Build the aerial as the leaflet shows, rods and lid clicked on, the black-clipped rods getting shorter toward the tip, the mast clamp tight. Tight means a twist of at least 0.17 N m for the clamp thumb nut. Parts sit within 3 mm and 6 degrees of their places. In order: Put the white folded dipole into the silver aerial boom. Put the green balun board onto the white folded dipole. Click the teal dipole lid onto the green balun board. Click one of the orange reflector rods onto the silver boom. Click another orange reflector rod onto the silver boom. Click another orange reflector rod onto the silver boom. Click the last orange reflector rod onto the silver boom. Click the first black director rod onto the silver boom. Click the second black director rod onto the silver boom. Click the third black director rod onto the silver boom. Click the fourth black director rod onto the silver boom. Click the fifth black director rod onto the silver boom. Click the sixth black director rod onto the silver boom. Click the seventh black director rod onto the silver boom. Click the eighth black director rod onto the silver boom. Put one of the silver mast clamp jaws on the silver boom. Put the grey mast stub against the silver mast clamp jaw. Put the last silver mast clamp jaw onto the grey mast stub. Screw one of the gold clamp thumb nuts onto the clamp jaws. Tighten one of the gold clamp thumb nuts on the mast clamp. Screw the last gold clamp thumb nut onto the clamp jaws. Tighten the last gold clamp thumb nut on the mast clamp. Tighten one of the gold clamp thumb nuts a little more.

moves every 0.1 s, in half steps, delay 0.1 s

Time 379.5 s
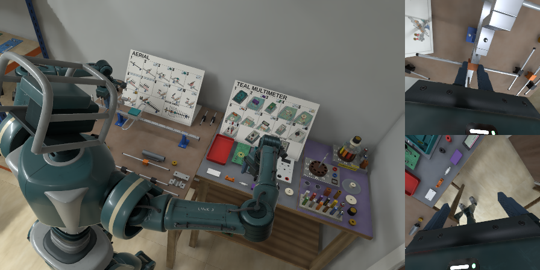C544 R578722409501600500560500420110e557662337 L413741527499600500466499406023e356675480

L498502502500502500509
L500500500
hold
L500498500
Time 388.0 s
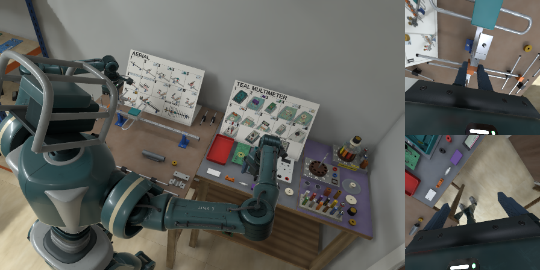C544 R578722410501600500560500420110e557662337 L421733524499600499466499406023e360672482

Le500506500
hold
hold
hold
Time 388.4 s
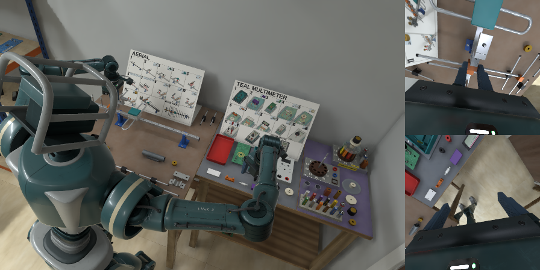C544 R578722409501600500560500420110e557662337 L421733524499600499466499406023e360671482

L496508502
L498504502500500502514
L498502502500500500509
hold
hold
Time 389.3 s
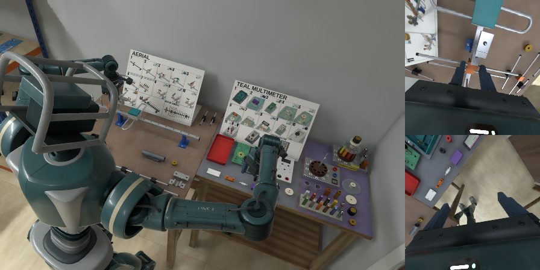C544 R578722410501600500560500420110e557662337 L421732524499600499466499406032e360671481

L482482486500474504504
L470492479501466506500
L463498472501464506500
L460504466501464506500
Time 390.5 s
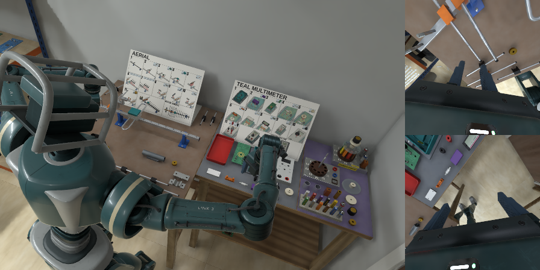C544 R578722410501600500560500420110e557662337 L400735501489599494539499408036e340672471

L470528445496464504500
L472528447494462505500
L472528449494462505500
L475530450494464505500
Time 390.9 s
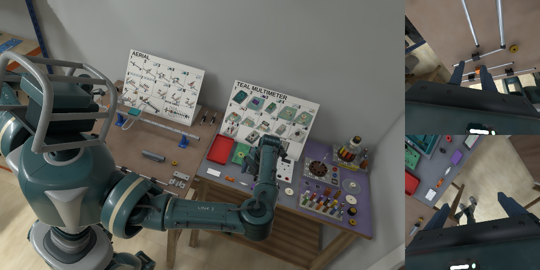C544 R578722410501600500560500420110e557662337 L394741489487599488563499422036e333675466

L477528452494464505500
L481524456494464505500
L486522459494464505500
L488518465494464503500
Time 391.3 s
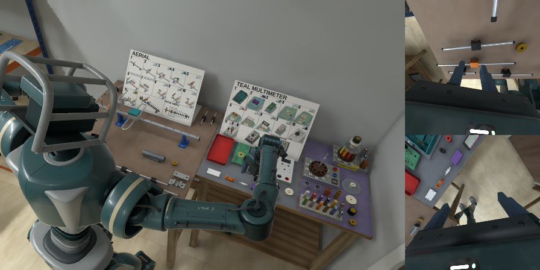C544 R578722410501600500560500420110e557662337 L389747479488598481582499443036e328676462

L491516475494466503500
L495516486494476503500
L499516494496486500500
L502510498
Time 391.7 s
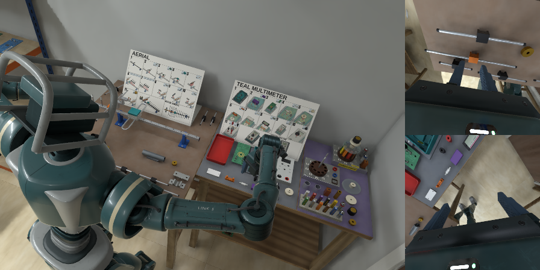C544 R578722410501600500560500420110e557662337 L387751473491596475593499464036e326677459

L500504500
hold
hold
L502512502
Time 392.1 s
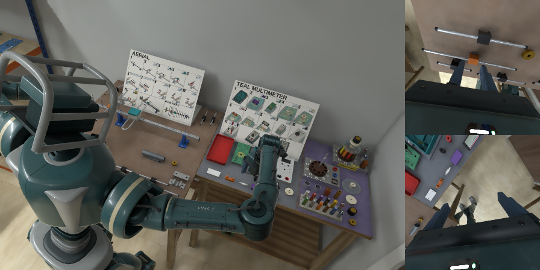C544 R578722410501600500560500420110e557662337 L387752473492596474594499466036e326678459

L502524502
L500524502
L500518502502500500500
L500510500
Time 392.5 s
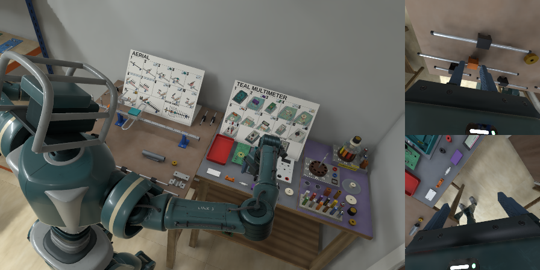C544 R578722410501600500560500420110e557662337 L387757473492596474594499466036e327678461

hold
hold
L502500500500500500476
hold
hold
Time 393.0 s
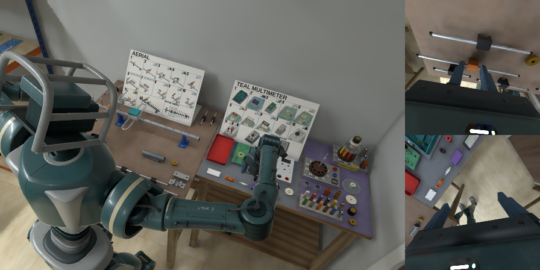C544 R578722410501600500560500420110e557662337 L387757473492596475594499466031e327678461

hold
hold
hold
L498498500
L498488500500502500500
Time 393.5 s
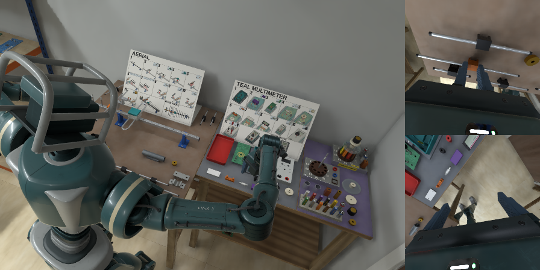C544 R578722410501600500560500420110e557662337 L387757473492596475594499466022e327679461

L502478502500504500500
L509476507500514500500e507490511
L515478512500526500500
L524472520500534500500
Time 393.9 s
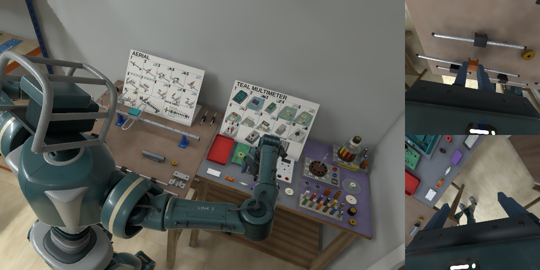C544 R578722410501600500560500420110e557662337 L389753474490596476591499459022e327677461

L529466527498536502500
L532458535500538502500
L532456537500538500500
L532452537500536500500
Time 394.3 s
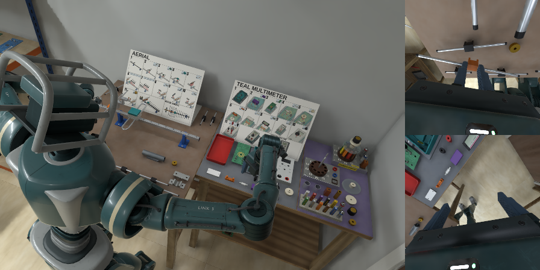C544 R578722410501600500560500420110e557662337 L395745481483596479576499435024e334676468

L530450539500536500500
L526450541500538500500
L523452544500538500500e532474519
L521452546500538500500e530476517
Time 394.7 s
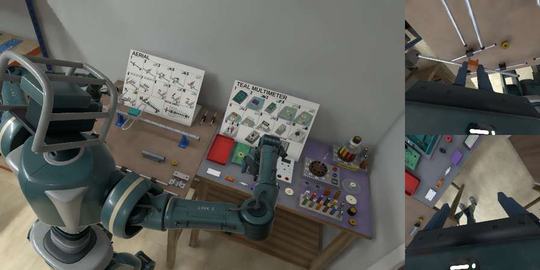C544 R578722410501600500560500420110e557662337 L401734489478596484555499417022e342672473

L519452546500536500500e530480515
L519458546500536500500
L523460546500538500500
L529464547502538500500
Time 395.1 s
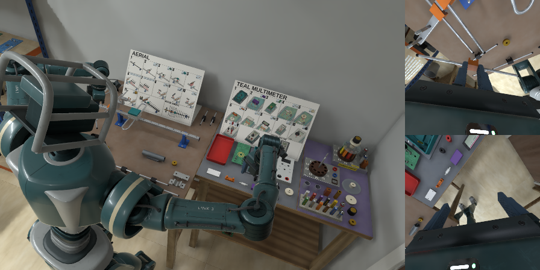C544 R578722410501600500560500420110e557662337 L405724500475596490530498405022e349668476

L533470549502536500500
L541476550500536500500
L550484551500538500500
L557492548502538500500
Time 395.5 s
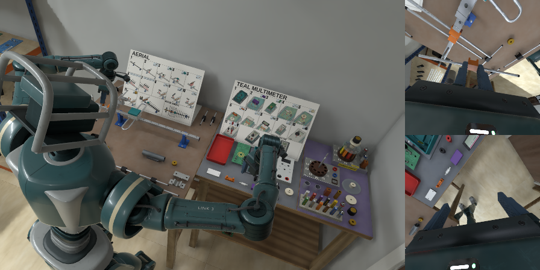C544 R578722410501600500560500420110e557662337 L413718511473596498502498400022e358665480

L559498544502536500500e562490514
L554502537502536500500
L547504527502534500500
L528512515500524500500
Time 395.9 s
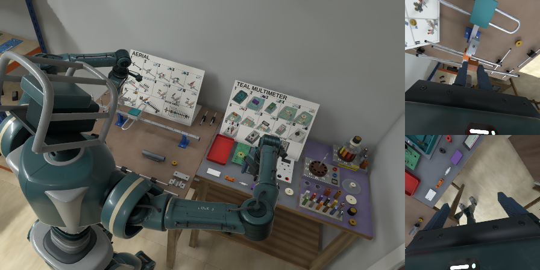C544 R578722410501600500560500420110e557662337 L425718520474596506475499403022e371663483

L511516509500512500500
hold
L498504500500502500500
hold
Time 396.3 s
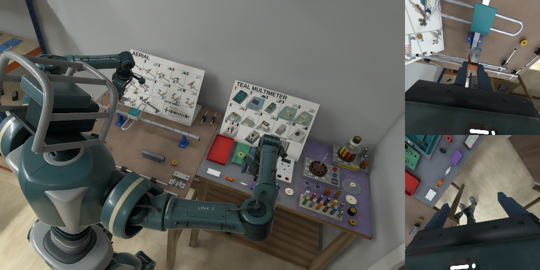C544 R578722410501600500560500420110e557662337 L428720521474596508466499406022e375664484

hold
L504506500
L508510497
L506512497
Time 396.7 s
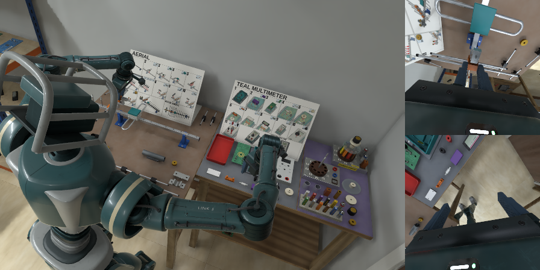C544 R578722410501600500560500420110e557662337 L428721521474596508466498406022e375665484

L502512498
L500512500
L500512500
L500512500
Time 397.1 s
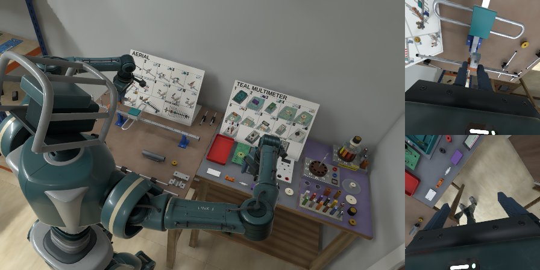C544 R578722410501600500560500420110e557662337 L429724521474596508466499406022e375666484

L502510500
L500512498
L500516498
hold
hold
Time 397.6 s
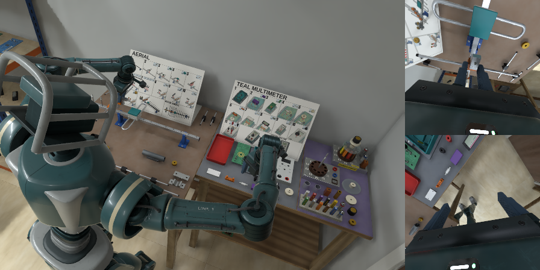C544 R578722410501600500560500420110e557662337 L429724521474596508466499406022e376667484

L498510498
L498504498500500500515
L498502498500500500509
hold
hold
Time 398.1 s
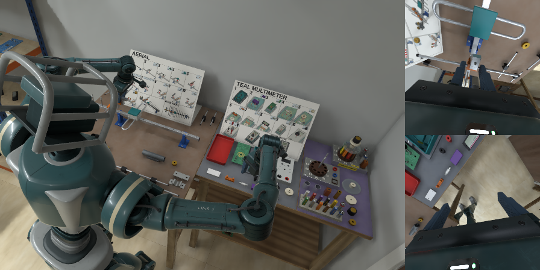C544 R578722410501600500560500420110e557662337 L429724521474596509466499406031e375667484

L498500498
L498488500
L500474500498496498500
L512462499498484496500
L527460493500472496504e524482499
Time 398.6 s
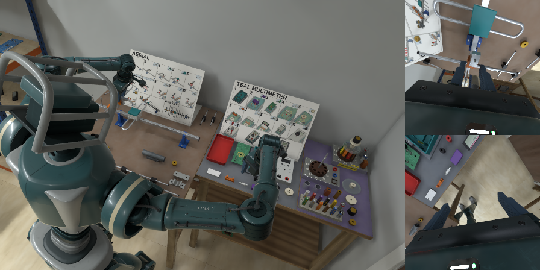C544 R578722410501600500560500420110e557662337 L429722521474596507467498406031e375666484

L546470477499466494500e534482500
L560484459499466494500e538490500
L570502438499464494500e538498500
L568518424499462494500
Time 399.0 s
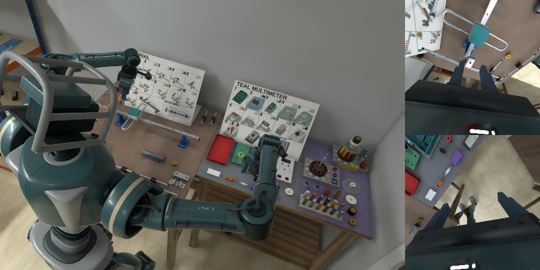C544 R578722410501600500560500420110e557662337 L438716516477597501490499401035e382663484

L563528411501462494500
L554532406501462492500
L548534402501462492500
L544534399501462494500e518510500
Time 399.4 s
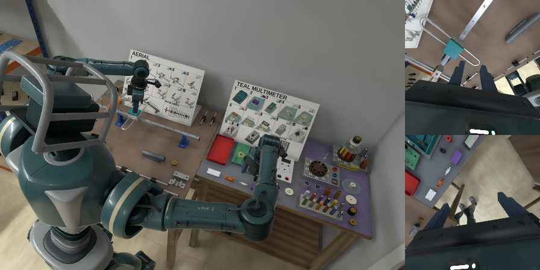C544 R578722410501600500560500420110e557662337 L451721497482598496518499402035e387665484

L541536397501462494500e526508499
L540536399501462494500e528512499
L536542400501462494500e532512497
L534542402501462494500e536518496
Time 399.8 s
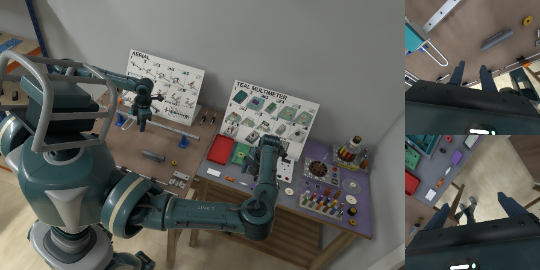C544 R578722410501600500560500420110e557661337 L461728475488599494545500411035e393667484

L532540402503462494500e544516493
L532538402503462494500
L532538404504462496500
L535538408504462496500
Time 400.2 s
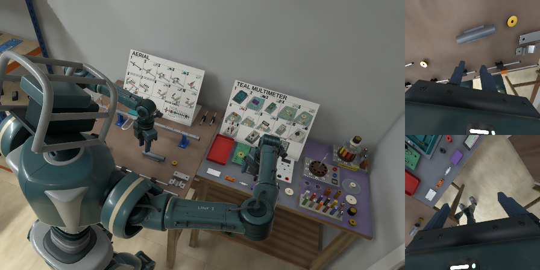C544 R578722410501600500560500420110e557662337 L468738453495600494568499427035e402670483

L537542408504462496500
L537542410504462496500
L536542418504464498500
L533538428504466498500e568520461
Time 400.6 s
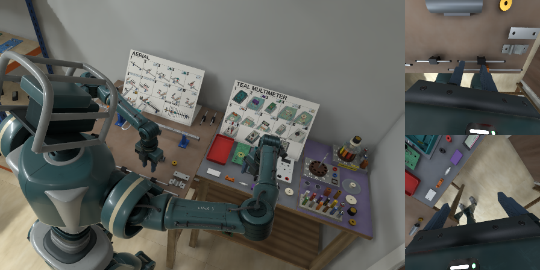C544 R578722410501600500560500420110e557662337 L476746433499600496586499449035e417676477

L521530456504476498500
L508522481502486498500
L502510496
L500504500
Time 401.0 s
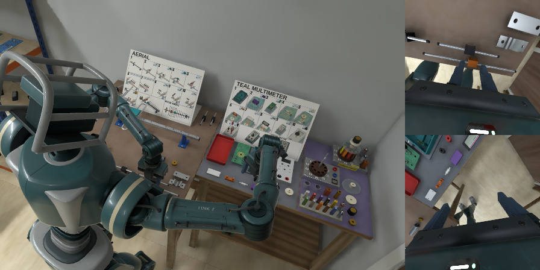C544 R578722410501600500560500420110e557662337 L481753422500600499594500465035e427680472

L500500500
hold
L500500500
L500510502
L500518502
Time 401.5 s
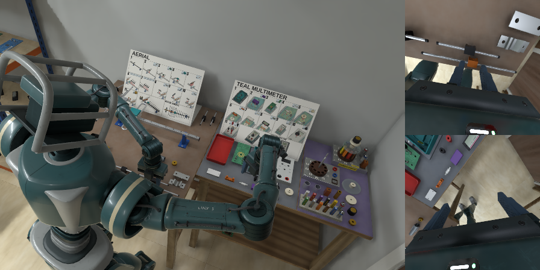C544 R578722410501600500560500420110e557662337 L481754422500600499594499466035e427680472

L500518500
L500514498
L500508498
hold
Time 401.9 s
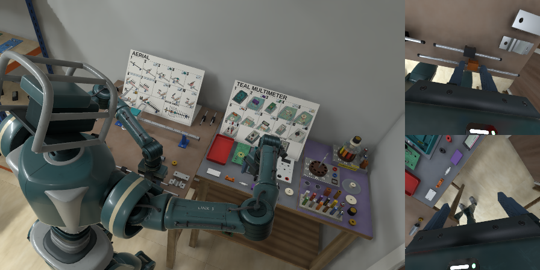C544 R578722410501600500560500420110e557662337 L481757422500600499594499466035e427682471

hold
L502500500500500500476
hold
hold
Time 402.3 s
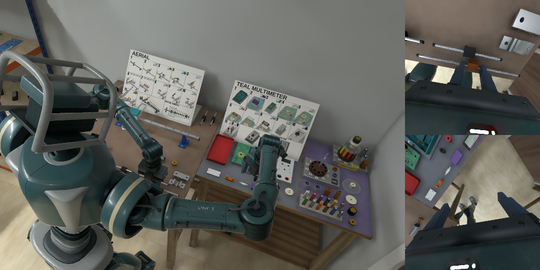C544 R578722410501600500560500420110e557662337 L481758422500600499594499466029e428682471

hold
hold
hold
L500494500
L500482500500498500500
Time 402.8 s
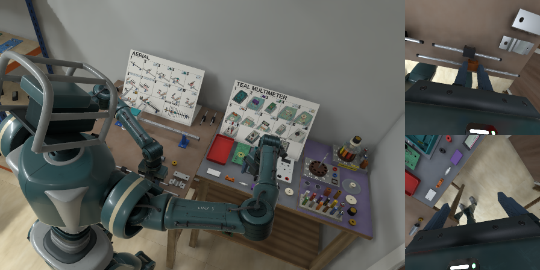C544 R578722410501600500560500420110e557662337 L481757422500600499594499466023e428682471

L492468499500490500500
L480460500500480500500
L467450514500470500500
L453436533500464500500
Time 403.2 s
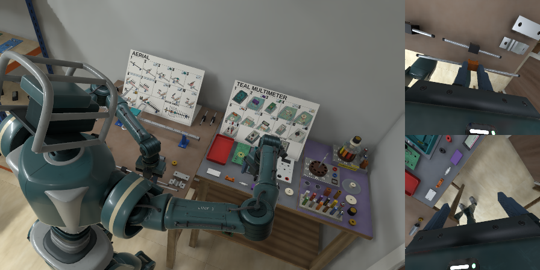C544 R578722410501600500560500420110e557662337 L478750422501600499597499476023e426679473

L443434552500464502500e429454536
L445438566500464502500e413454537
L450444576500464500500e411466530
L452450583500462500500e406472524
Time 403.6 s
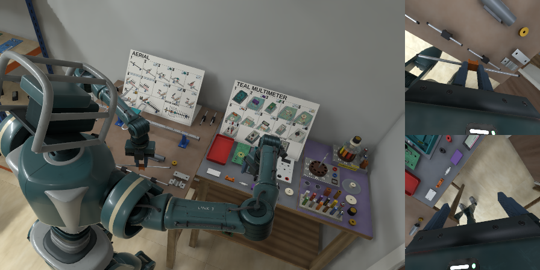C544 R578722410501600500560500420110e557662337 L467736434502600499600499503023e411670480

L455454589500462502500e407474518
L461456591500464502500e415478511
L464458594500464502500e424480504
L466462596500462500500
